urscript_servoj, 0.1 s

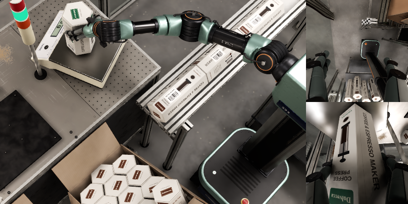R joints 25 71 62 -158 81 152, 409 -873 1215, 1 -71 -71, 100 0 1, 101, tips 0 -58 147, 12 59 147, -12 62 149. L joints 12 116 140 -64 78 -46, 314 324 1269, 0 0 -100, 0 -100 0, 126, tips 0 75 145, 12 -74 147, -12 -74 147. Torso joints 859. Camera 983 -82 2796, -32 -21 -92, -71 70 8
servoj([0.4281, 1.2354, 1.0809, -2.7523, 1.4079, 2.6489]) # right
rq_move(50) # right
set_thumb([0.000, -0.058, 0.147]) # right
set_index([0.012, 0.059, 0.147]) # right
set_middle([-0.012, 0.062, 0.149]) # right
servoj([0.2045, 2.0291, 2.4405, -1.1098, 1.3690, -0.7967]) # left
rq_move(0) # left
set_thumb([0.000, 0.075, 0.145]) # left
set_index([0.012, -0.074, 0.147]) # left
set_middle([-0.012, -0.074, 0.147]) # left
set_torso([0.859])

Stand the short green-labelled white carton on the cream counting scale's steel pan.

servoj([0.4013, 1.2343, 1.0551, -2.7445, 1.3642, 2.6567]) # right
rq_move(80) # right
set_thumb([0.000, -0.035, 0.147]) # right
set_index([0.012, 0.036, 0.149]) # right
set_middle([-0.012, 0.057, 0.151]) # right
servoj([0.2081, 2.0137, 2.4399, -1.1180, 1.3823, -0.7926]) # left
